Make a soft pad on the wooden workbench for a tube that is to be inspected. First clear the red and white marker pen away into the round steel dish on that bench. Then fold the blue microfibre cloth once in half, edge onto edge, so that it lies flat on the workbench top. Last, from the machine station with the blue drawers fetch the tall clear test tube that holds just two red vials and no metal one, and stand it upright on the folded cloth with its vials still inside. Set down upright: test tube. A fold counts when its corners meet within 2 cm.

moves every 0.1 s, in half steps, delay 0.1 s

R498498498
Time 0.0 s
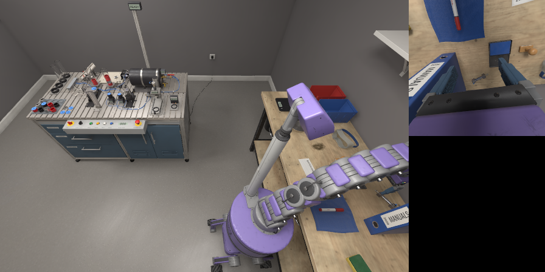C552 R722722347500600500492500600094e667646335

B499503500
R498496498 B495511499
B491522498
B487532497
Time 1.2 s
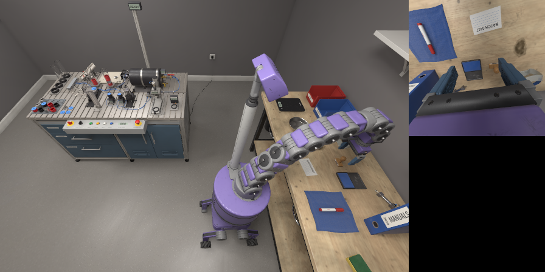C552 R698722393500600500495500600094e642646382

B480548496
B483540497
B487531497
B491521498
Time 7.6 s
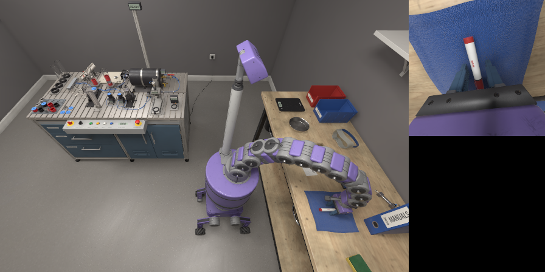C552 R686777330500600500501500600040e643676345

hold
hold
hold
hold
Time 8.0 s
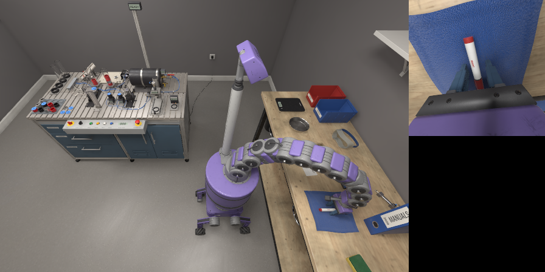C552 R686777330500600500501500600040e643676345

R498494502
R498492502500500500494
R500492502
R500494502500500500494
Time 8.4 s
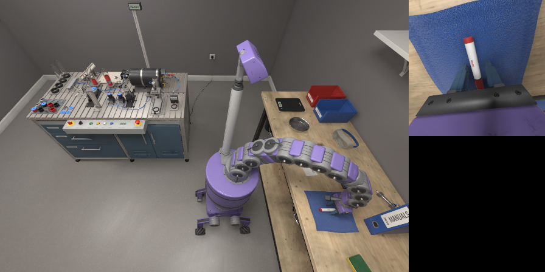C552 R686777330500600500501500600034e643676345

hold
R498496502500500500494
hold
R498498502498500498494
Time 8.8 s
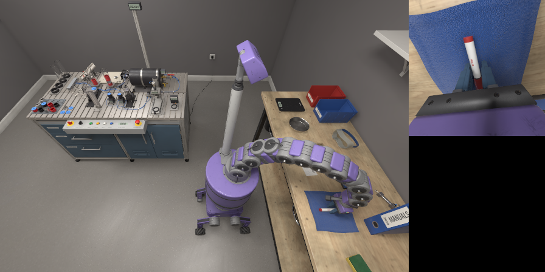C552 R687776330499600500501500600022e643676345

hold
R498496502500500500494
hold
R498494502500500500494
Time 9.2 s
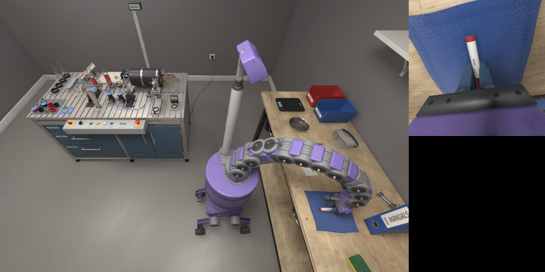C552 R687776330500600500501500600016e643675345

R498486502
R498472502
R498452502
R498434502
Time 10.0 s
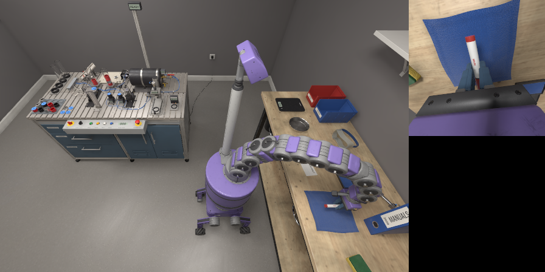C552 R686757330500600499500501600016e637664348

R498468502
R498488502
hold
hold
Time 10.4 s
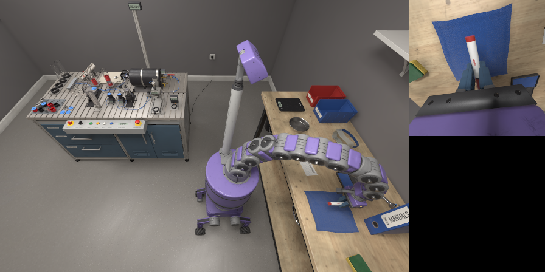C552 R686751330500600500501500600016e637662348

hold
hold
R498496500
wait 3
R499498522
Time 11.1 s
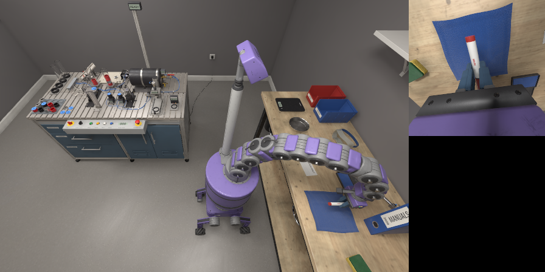C552 R686751330500600500501500600016e637662348

R499498544500500498500
R498496574
R496498594500500498500
R500498606500500496500
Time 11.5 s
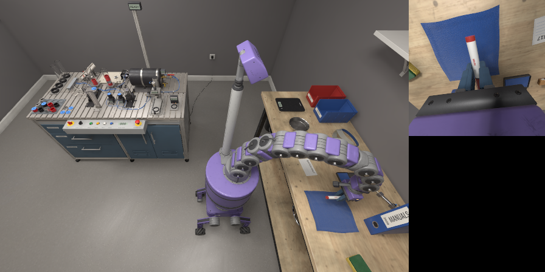C552 R687752347502600499501501600016e636659357

R500500610
R499498612502500496500
R500498610500500496500
R500500610500500496500
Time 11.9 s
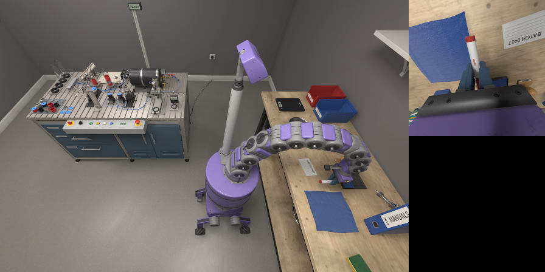C552 R687752367504600499501501600016e635656373

R501500612502500496500
R502498610502500496500
R500498608500500496500
R500500610502500496500
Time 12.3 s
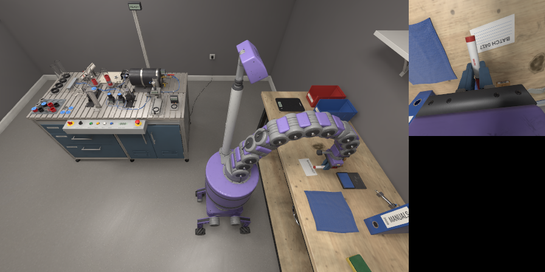C552 R687753394508600499501501600016e634655390

R500500610502500496500
R502500608502500496500
R500498608500498496500
R500500608500498496500
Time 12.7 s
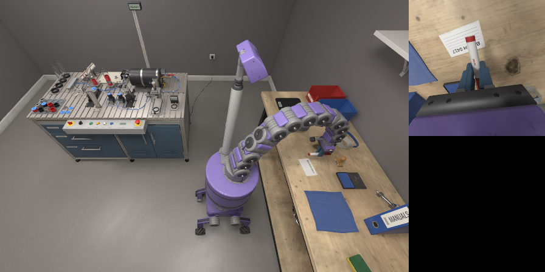C552 R688753418510599499500501600016e633656407

R500500608502500494500
R502500608
R502498606502500496500
R504498606500500494500
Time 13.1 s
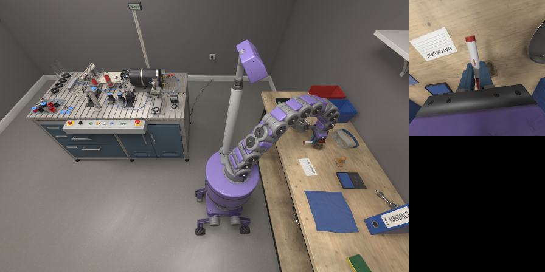C552 R688754442513599499501501600016e632659423

R502498606
R502498608502500496500
R500502606502500496500
R502498606502500494500
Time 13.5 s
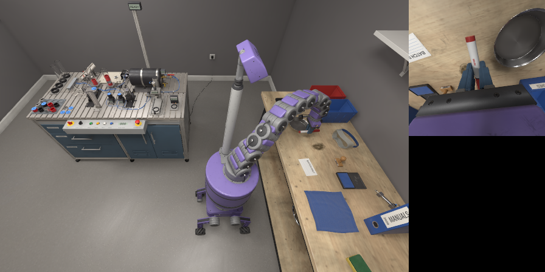C552 R689754463515599499501501600016e632664439

R500498606502498494500
R502500600502498496500
R503500588502500496500
R500500564
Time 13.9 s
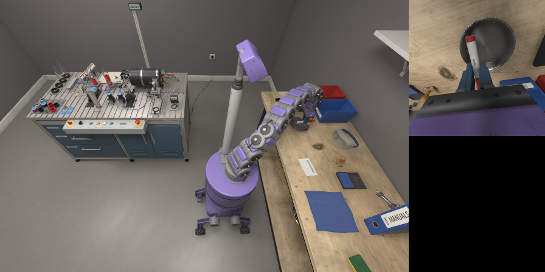C552 R689754485518598499501501600016e633672451

R500496540
R501494516502500498500
hold
hold
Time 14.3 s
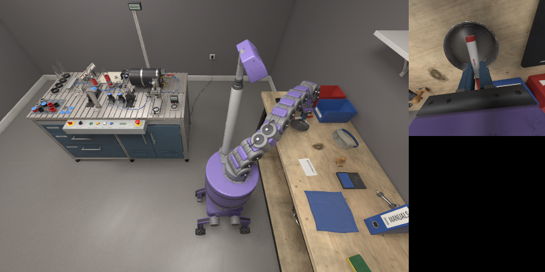C552 R689754490519598500501500600016e634675454

hold
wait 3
R498498496
hold
R498496496
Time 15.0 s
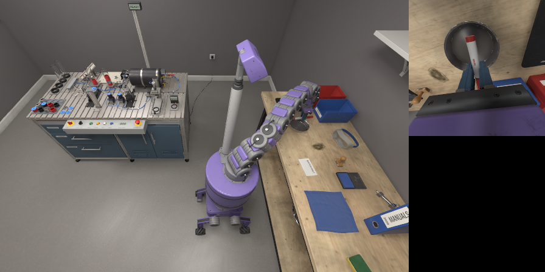C552 R689755490519598500500500600016e634674454

hold
hold
R498512494
R499530490
R499544488
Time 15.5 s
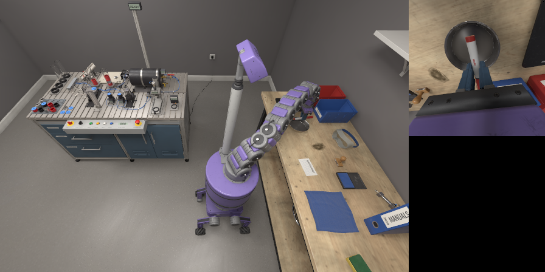C552 R689757489519598500500500600016e634676454

R499552486
R497546490
R498532496
R496512498
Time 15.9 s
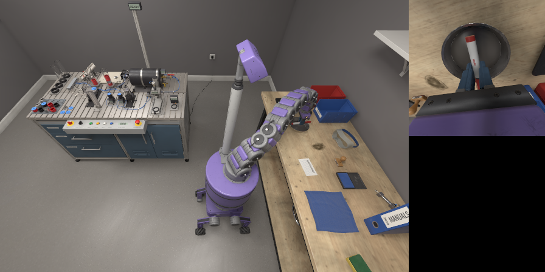C552 R689767488519598500501500600016e635680454

R498502498
R498496498
hold
hold
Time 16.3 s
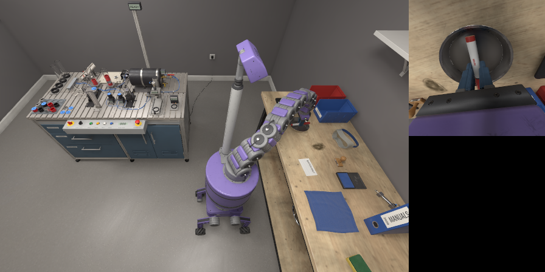C552 R689769488519598500500500600016e635681455

R498500498
R498504498
R498506498
R498504498
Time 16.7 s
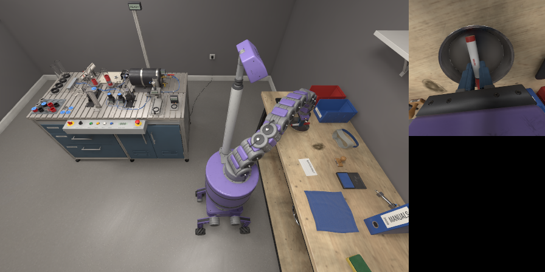C552 R689770488519598500501500600016e635681455

R498496498
hold
hold
hold
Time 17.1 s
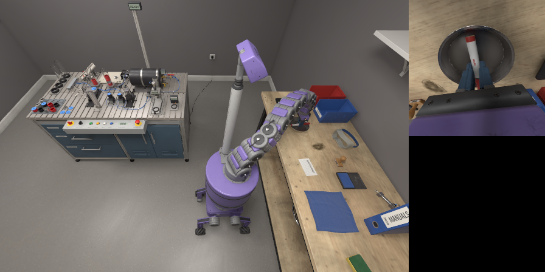C552 R689770488519598500500500600016e635681455

hold
hold
R498496498500500500516
hold
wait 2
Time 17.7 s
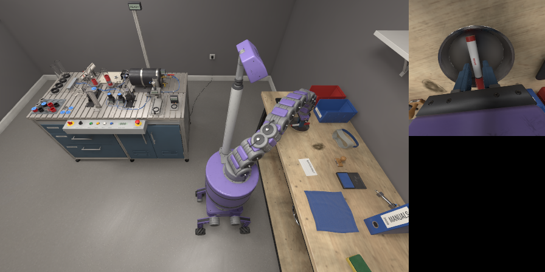C552 R689770488519598500500500600032e635681455

hold
R498490498
R498478498
R498460498
R498442500
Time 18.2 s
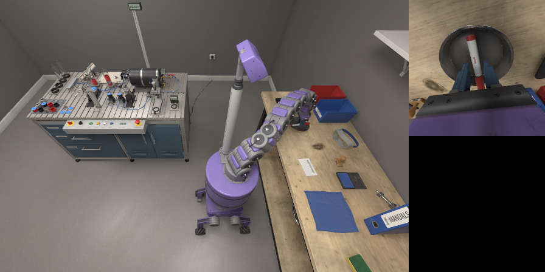C552 R689767488519598500500500600032e634679454

R498430498
R498426498
R498438498
R498452498
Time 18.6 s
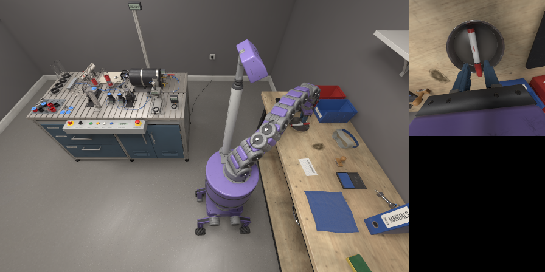C552 R689753488519598500500500600032e633672452

R500470498
R498484498
R498494498
hold
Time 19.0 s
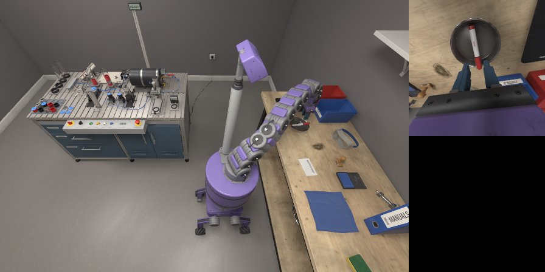C552 R689748488519598500500500600032e633671452

R498498498502500500494
R499498484502504500500
R502500464500512500500
R508500438502520500496
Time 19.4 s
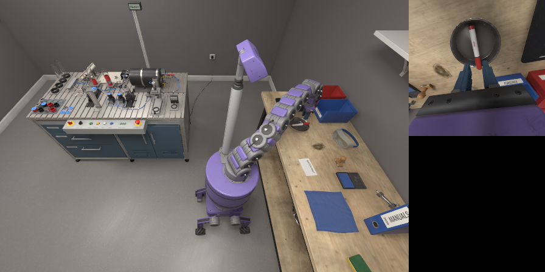C552 R689749486519598500503500600026e633670450

R513502415504528502500
R514504397504534504500
R514504393502536504500
R514502391502536502500
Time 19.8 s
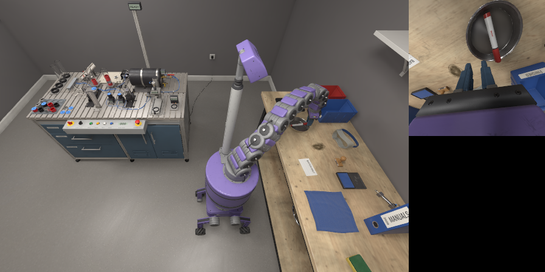C552 R692750467516599499525497597022e634665439

R516502391502536502500
R515506389502536504500
R514506391504536504500
R514504391504536504500
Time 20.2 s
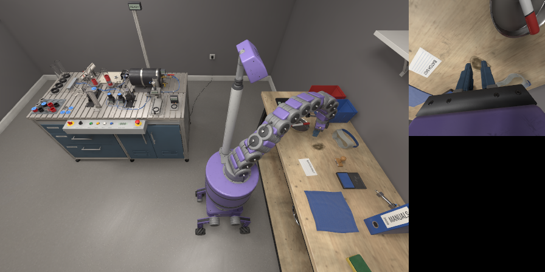C552 R696752443514599497550496587022e638663425

R514504391502536504500
R516504391502536502500
R516504393502536502500
R514504393502536502500
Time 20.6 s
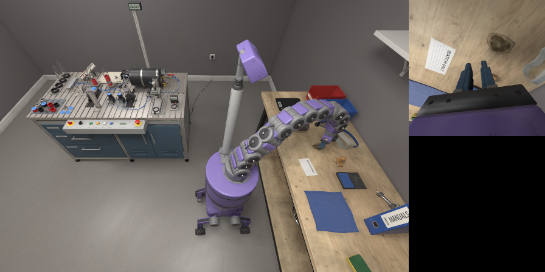C552 R700754420510599497571495570022e643662410

R514504393502536502500
R514504391504538504500
R516506391504536504500
R514508391502536502500
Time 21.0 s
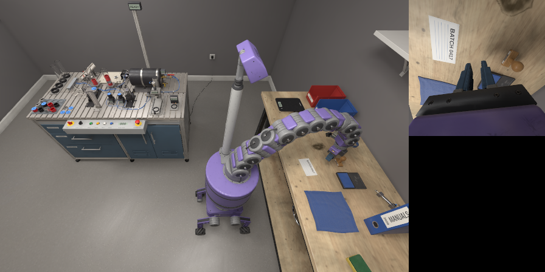C552 R704755397506600497588496547022e649664394

R514508393502536502500
R516506393504536502500
R518504393504536502500
R512504399502534502500
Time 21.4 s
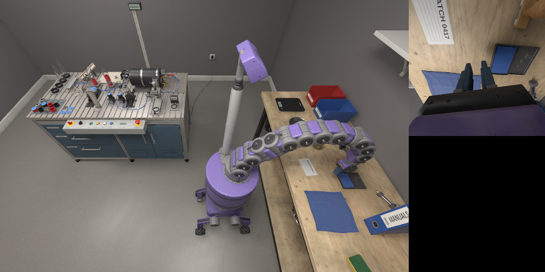C552 R708757370503600499598498519022e654668377

R512506403502532502500
R513504423502526502500
R507502446500518502500
R504500472500510500500
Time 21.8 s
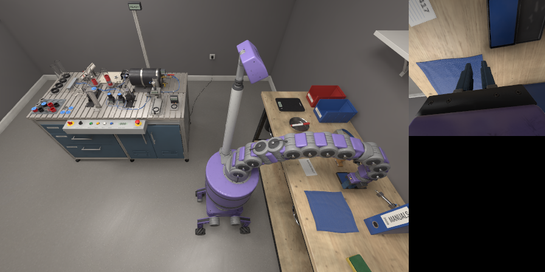C552 R711759354500600500600500500022e657673365

hold
hold
hold
hold
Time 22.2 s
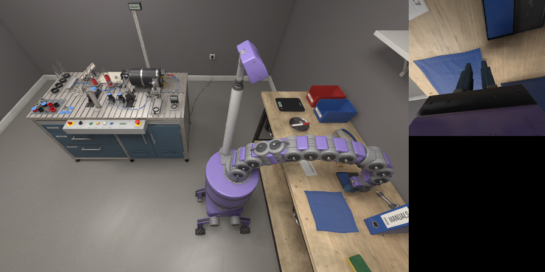C552 R711759352500600500600500497022e658674364

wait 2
R498498504
hold
R498496504
R498496502
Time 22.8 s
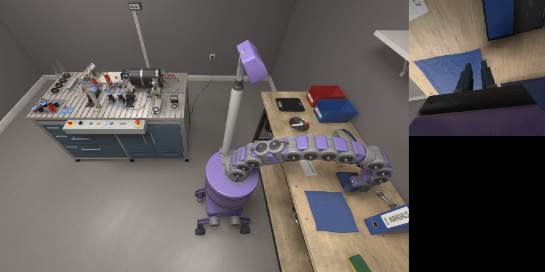C552 R711759353500600500600500497022e658674365

hold
R498500502
R502516508
R503534516500498500500
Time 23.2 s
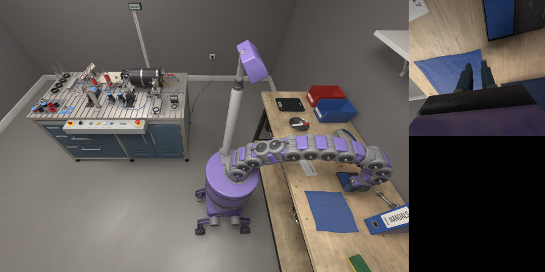C552 R712762354500600500600500497022e658675365

R505554520500496500500
R505564520498494500500
R503556514
R500540506
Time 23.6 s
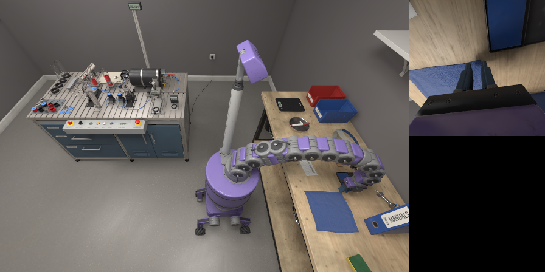C552 R713774357500600499600500501022e662682367

R496520502
hold
hold
hold
R498498500
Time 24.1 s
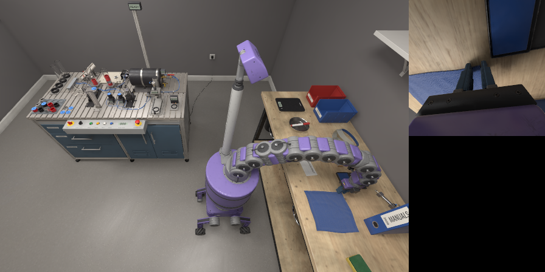C552 R713777357500600499600500501022e662683367

R498500500
R498502500
R498502500
R498502500500500500494
hold
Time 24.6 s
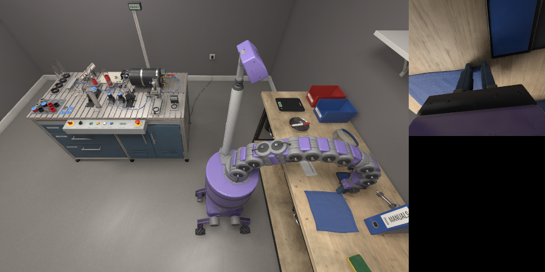C552 R713777357500600499600500501016e663684367

R498502502500500500494
hold
R500500502500500500497
R500502502
